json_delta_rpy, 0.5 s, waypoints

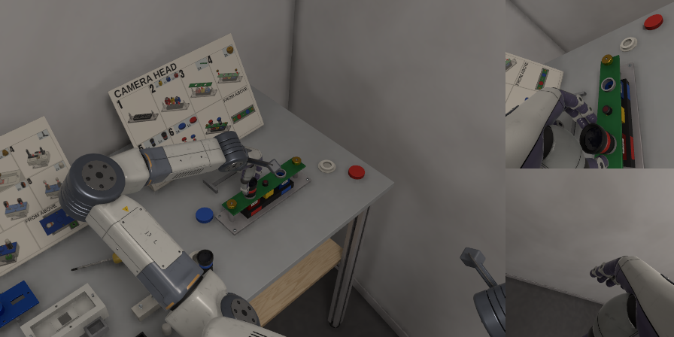R 520 41 274, 0 0 -100, 100 0 0, 96, tips 15 -12 123, 21 106 124, 4 106 125, -13 107 122, -28 104 102. L 251 663 112, -1 0 -100, -61 -79 1, 44, tips 15 -17 124, 24 -76 125, 7 -76 125, -10 -41 65, -22 -40 58. Base. Camera -17 -206 1097, 21 67 -72, 95 -30 0

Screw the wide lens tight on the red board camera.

{"right": {"position": {"x": -0.4, "y": 0.8, "z": 0.3}}, "left": {"position": {"x": 0.5, "y": 1.1, "z": 0.6}, "rotation": {"roll": -0.1, "pitch": -0.2, "yaw": 56.3}, "thumb": {"thumb_x": 0.2, "thumb_y": 0.1, "thumb_z": 0.0}, "index": {"index_x": -0.1, "index_y": -0.3, "index_z": 0.0}, "middle": {"middle_x": 0.0, "middle_y": -0.1, "middle_z": 0.0}, "ring": {"ring_x": 0.0, "ring_y": 1.0, "ring_z": 1.0}, "little": {"little_x": 0.2, "little_y": 1.1, "little_z": 1.6}}, "base": {"forward": -0.1, "left": -0.1, "turn_left": 0.0}}
